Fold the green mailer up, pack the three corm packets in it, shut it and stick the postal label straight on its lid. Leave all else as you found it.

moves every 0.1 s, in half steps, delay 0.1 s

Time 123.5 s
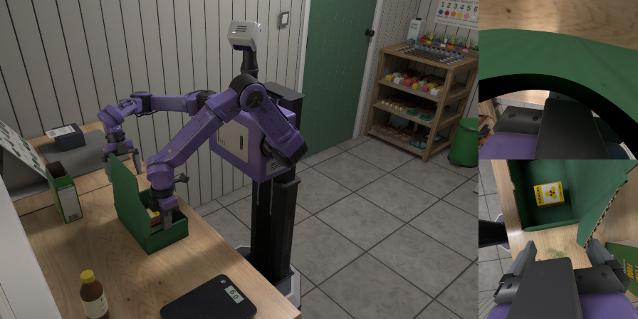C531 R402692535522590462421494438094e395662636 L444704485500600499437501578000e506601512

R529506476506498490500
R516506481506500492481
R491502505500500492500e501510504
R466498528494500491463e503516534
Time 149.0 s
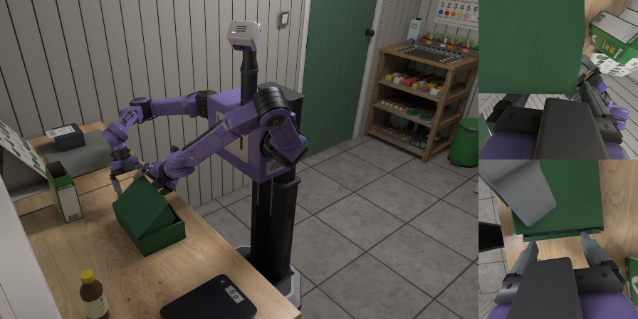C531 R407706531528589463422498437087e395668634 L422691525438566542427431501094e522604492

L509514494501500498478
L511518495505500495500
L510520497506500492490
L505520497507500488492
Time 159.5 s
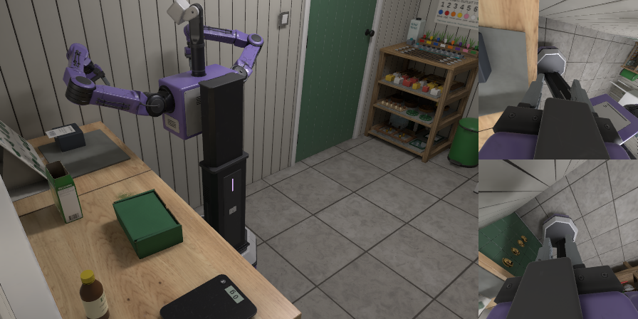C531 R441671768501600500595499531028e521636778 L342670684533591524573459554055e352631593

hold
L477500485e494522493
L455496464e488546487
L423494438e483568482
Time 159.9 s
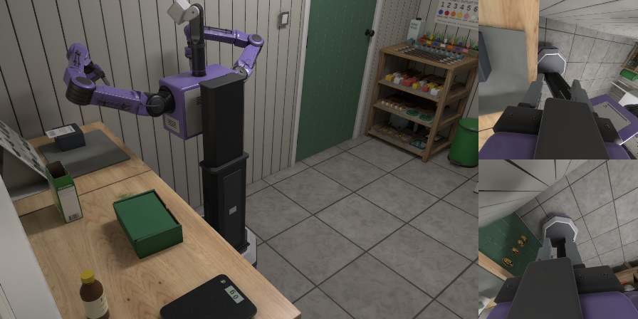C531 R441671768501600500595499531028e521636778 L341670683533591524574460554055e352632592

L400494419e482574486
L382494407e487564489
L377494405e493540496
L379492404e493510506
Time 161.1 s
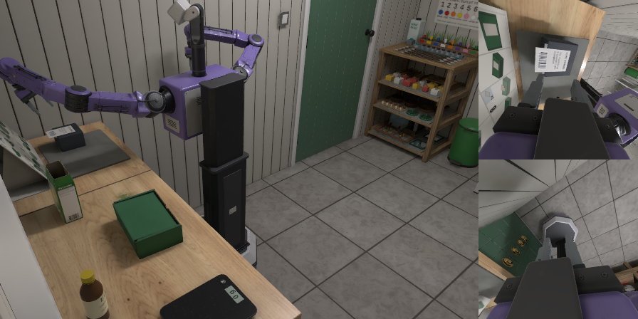C531 R441671768501600500595499531028e521636778 L288675640534591524573458554055e345642597

L497572497
L499542498
hold
hold
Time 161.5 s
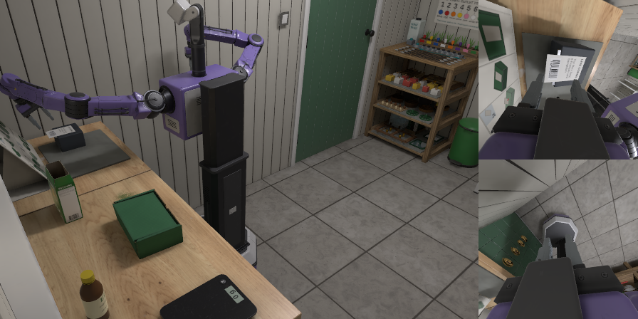C531 R441671768501600500595499531028e521636778 L286689639534591523574459554055e345648595

hold
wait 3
L502498501
hold
hold
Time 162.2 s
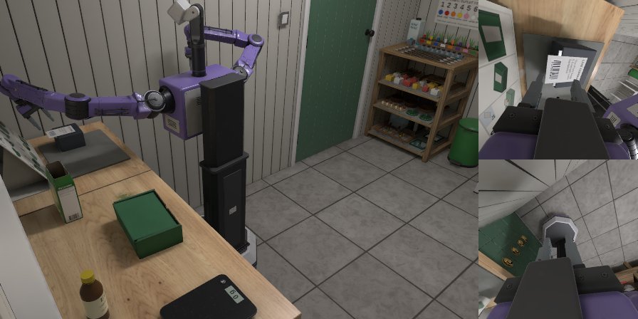C531 R441671768501600500595499531028e521636778 L286689639533591524574459554055e345648594

hold
L501526502
L501550504
L508564506
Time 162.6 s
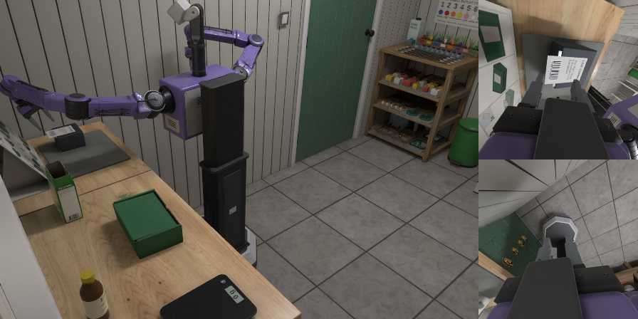C531 R441671768501600500595499531028e521636778 L286691639533591524574459554055e345648594

L513558509
L515544508
L512530507
L515514508
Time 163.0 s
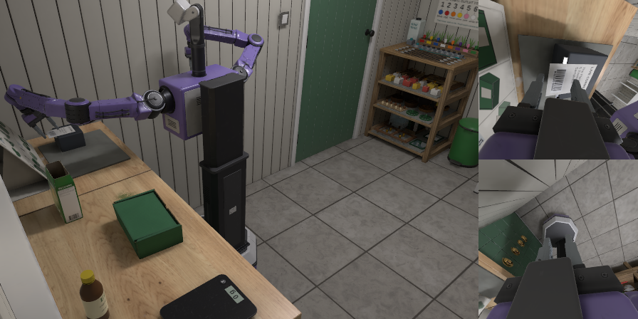C531 R441671768501600500595499531028e521636778 L288701640533591523574459554055e346652592

L518504512
L513488509
L505478503500500500492
L500474500
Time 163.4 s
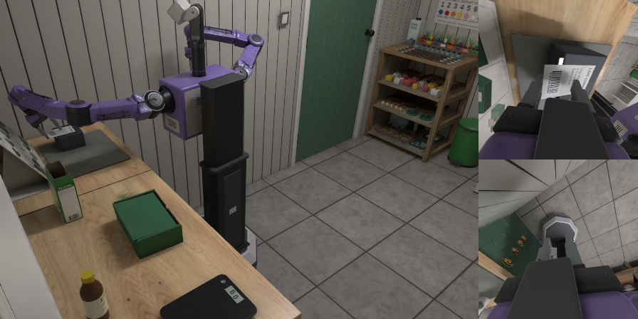C531 R441671768501600500595499531028e521636778 L290702642533591523574460554055e347654590

L498474501500500500484
L500480500
L501488502500500500483
L500492500
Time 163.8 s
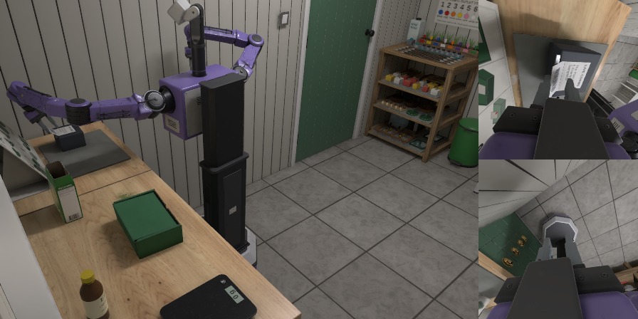C531 R441671768501600500595499531028e521636778 L290698642533591524574459554017e347652591

L498494499
hold
hold
L500500500
L500500500500500500487
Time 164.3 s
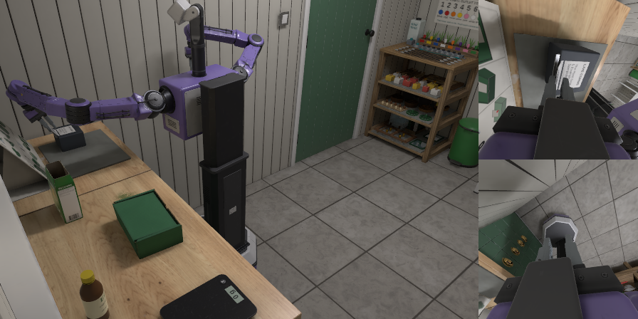C531 R441671768501600500595499531028e521636778 L290697642533591524574459554014e347652591

hold
hold
hold
hold
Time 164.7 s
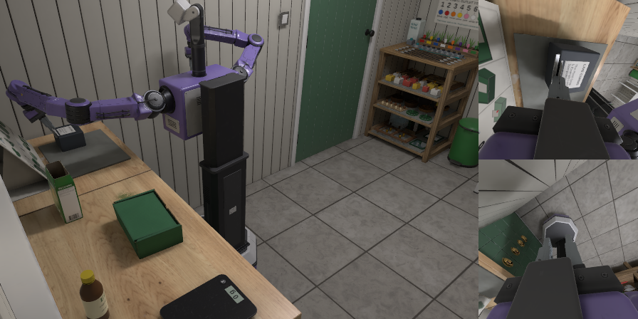C531 R441671768501600500595499531028e521636778 L290697642533591524574459554000e347652591

hold
L504486501
L507474504
L517460510
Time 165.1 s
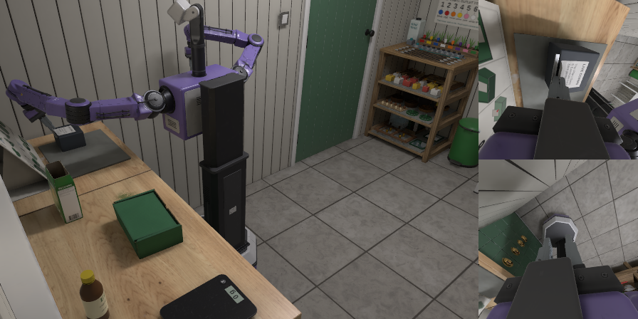C531 R441671768501600500595499531028e521636778 L290696642533591523574460554000e347652591

L525452516
L528448519
L526444520
L521438515
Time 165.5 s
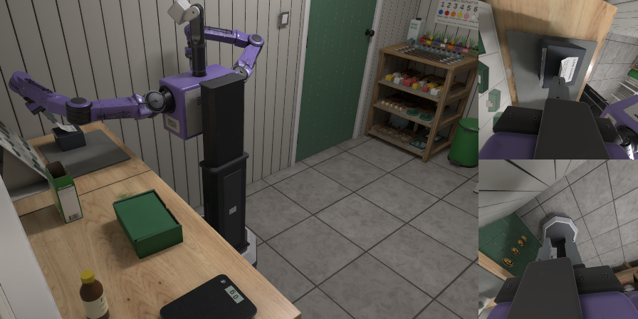C531 R441671768501600500595499531028e521636778 L294687644533592524574460554000e347651590

L513428509
L500420500e496468518
L495418497e496464522
L530434513
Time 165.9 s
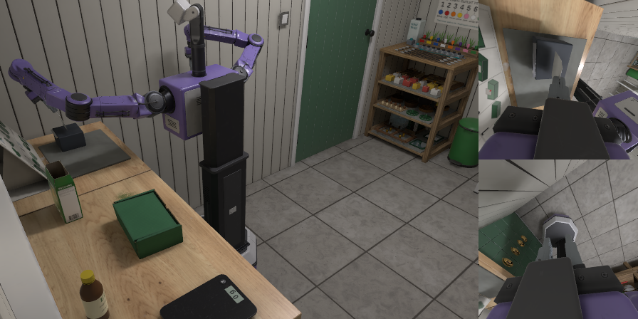C531 R441671768501600500595499531028e521636778 L296674646533592524574460554000e348647591

L575456534
L613476559501496498500
L627484573505490495500
L629494588510480491500
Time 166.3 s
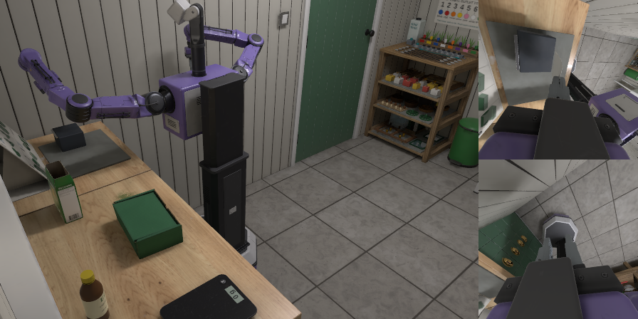C531 R441671768501600500595499531028e521636778 L309666652532591524573459555000e349647589

L627500596514474490500
L624504599515468488500
L622504600517468487500
L623504597517466487500
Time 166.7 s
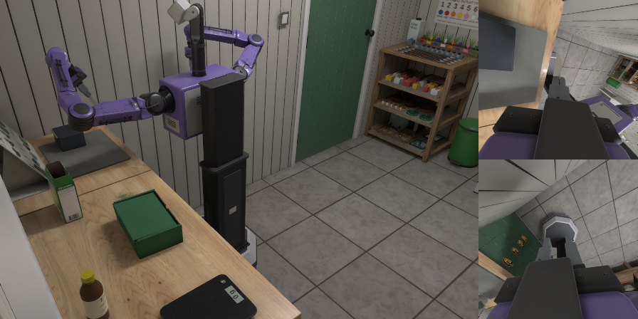C531 R441671768501600500595499531028e521636778 L331666669532588536561452563000e351654585

L623504597518468489500
L623506597518466489500
L621506596518466489500
L610504586519468487500
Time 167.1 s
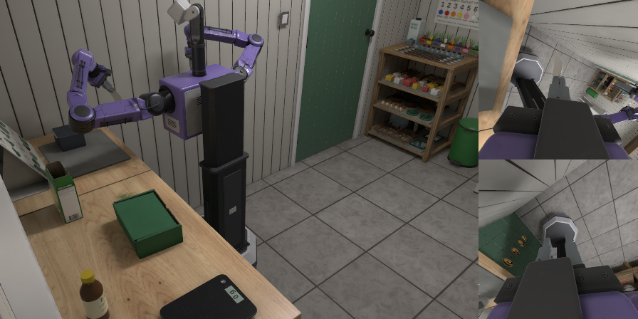C531 R441671768501600500595499531028e521636778 L352667687529582550544443569000e351656584

L596504574519468487500
L576502558520468489500
L558502547518468489500
L534500528512478493500
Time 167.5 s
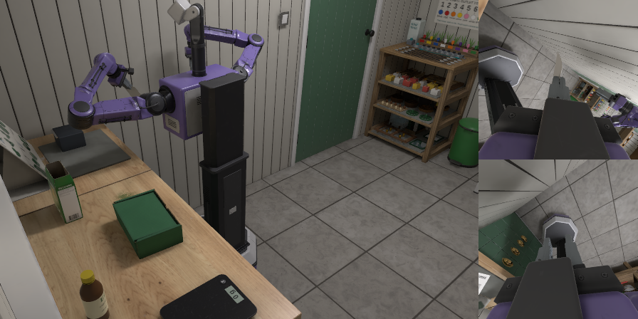C531 R441671768501600500595499531028e521636778 L368668700522575563526433570000e350653585

L516500514
hold
hold
L500500500502500499500
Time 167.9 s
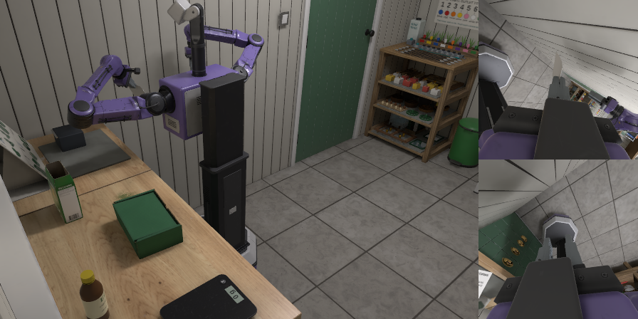C531 R441671768501600500595499531028e521636778 L371668702520572567519430569000e350652585

hold
hold
hold
B500500508
B500500521
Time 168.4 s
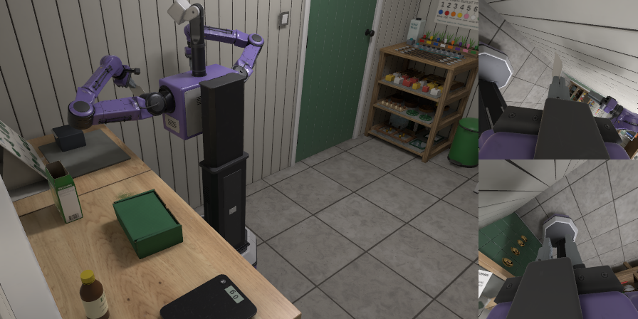C531 R441671768501600500595499531028e521636778 L371668702520571568519430568000e350653585

L499500498 B500500538
R497500497 B500500552
B500500564
B500500572
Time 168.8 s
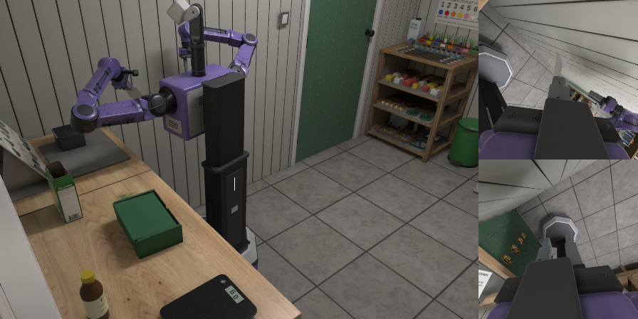C531 R428671764501600500591499542028e504636785 L367668691512571569511430570000e362653570

R498498499 L499500498 B500500576
B500500576
B500500573
R500500500 B500500566
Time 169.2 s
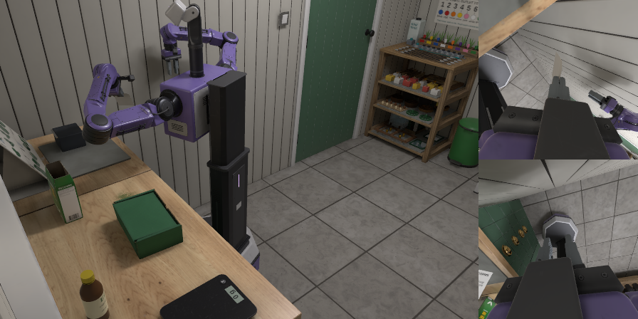C531 R409671755501600501581499558028e483635789 L362668672499571570498430571000e378653554

B500500556
B500500543
R503500503 B500500528
L501500504 B500500513
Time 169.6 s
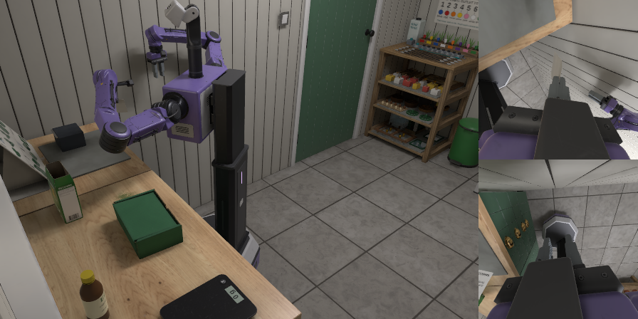C531 R394671745501600501570499571028e461635790 L361668655487571569486429570000e396653541

R503500503
B500500501
B500500503
B500500505
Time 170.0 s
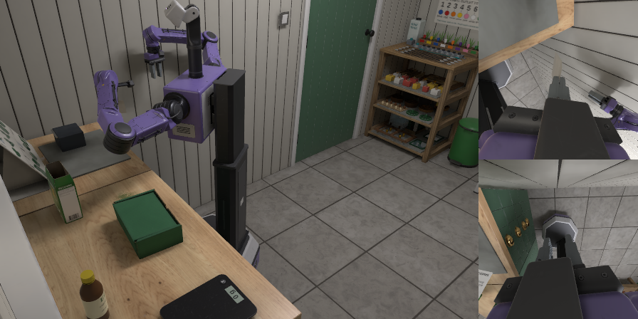C531 R392671743501600501569499573028e458636790 L362668653485571569485430569000e399653540

B500500507
B500500509
B500500510
B500500511
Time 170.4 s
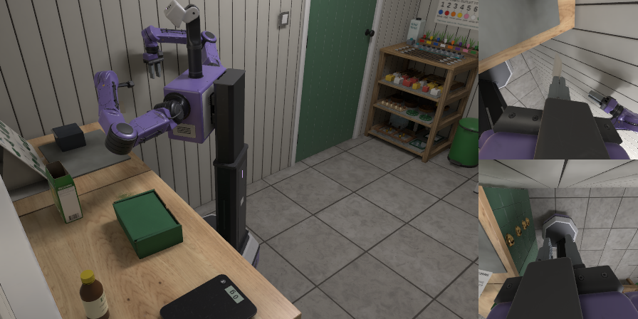C531 R390671742500600501567499574028e456636790 L362668651484571569483430569000e401653538

B500500513
B500500514
B500500515
B500500516
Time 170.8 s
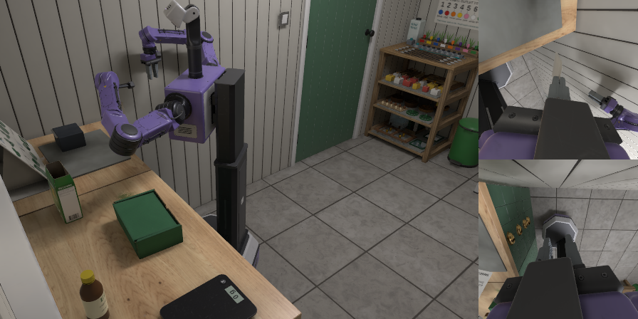C531 R387671739500600501565499576028e451636790 L362668647482571568481430568000e406653536

B500500517
B500500517
B500500518
B500500519
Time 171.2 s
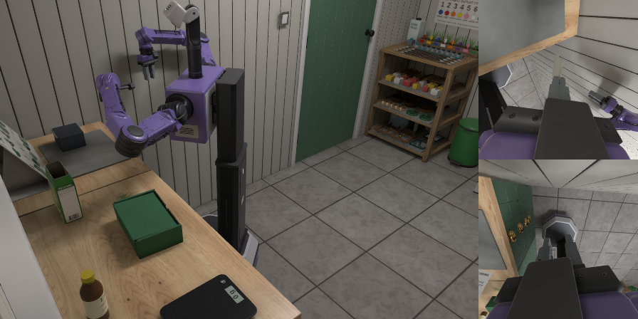C531 R384671736500600501561499579028e445636789 L363668642478571567478430567000e411653534

B500500519
B500500518
B500500518
B500500519
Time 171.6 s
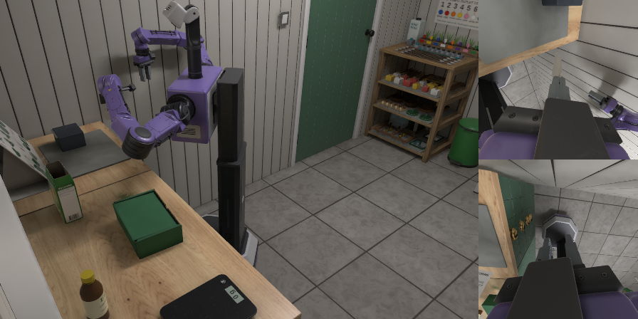C531 R380671731500600501557499582028e438636788 L364668637475571566474430566000e418653531

B500500519
B500500518
B500500517
B500500516
